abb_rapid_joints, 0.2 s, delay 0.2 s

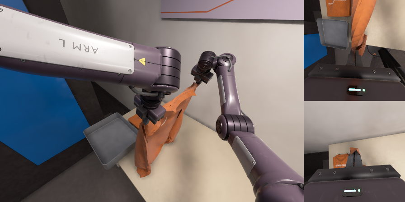R joints 68 21 2 54 -72 -91 -71, 719 -396 523, 48 -28 -83, -77 -59 -24, 3. L joints 142 -2 -115 98 -68 37 132, 437 -24 523, 21 13 -97, -77 -58 -25, 3. Torso joints 933. Base. Head -8 38. Camera 136 -6 861, 78 -11 -62, -14 -99 0
T_ROB_R: MoveAbsJ [67.8,20.6,2.2,54.2,-71.7,-90.9,-70.5], vmax, fine, tool0;
T_ROB_R: g_MoveTo 2.6;
T_ROB_L: MoveAbsJ [142.4,-1.9,-114.7,98.2,-67.8,37.2,131.8], vmax, fine, tool0;
T_ROB_L: g_MoveTo 2.8;
Set_torso [933.2];
Set_base [0.0,0.0,0.0];
Set_head [-8.0,38.0];

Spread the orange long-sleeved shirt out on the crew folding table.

T_ROB_R: MoveAbsJ [67.6,19.5,2.7,55.7,-72.4,-92.7,-69.5], vmax, fine, tool0;
T_ROB_R: g_MoveTo 4.1;
T_ROB_L: MoveAbsJ [142.9,0.5,-114.6,100.9,-68.0,36.8,132.1], vmax, fine, tool0;
T_ROB_L: g_MoveTo 1.1;
Set_base [-71.8,-55.9,-0.1];
